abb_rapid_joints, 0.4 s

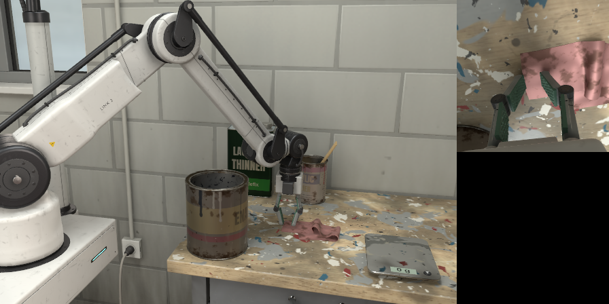R joints -47 55 138 0 90 -44, 538 543 918, 0 0 -100, 100 1 0, 25. Torso joints 442. Base. Camera 669 -726 1501, -24 93 -27, 97 25 0
MoveAbsJ [-46.9,55.1,137.8,0.0,90.1,-43.9], vmax, fine, tool0;
g_MoveTo 24.8;
Set_torso [442.2];
Set_base [0.0,0.0,0.0];

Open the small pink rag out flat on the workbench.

MoveAbsJ [-46.9,56.2,138.7,-0.1,90.0,-43.8], vmax, fine, tool0;
g_MoveTo 21.1;
Set_base [0.0,-0.1,0.0];
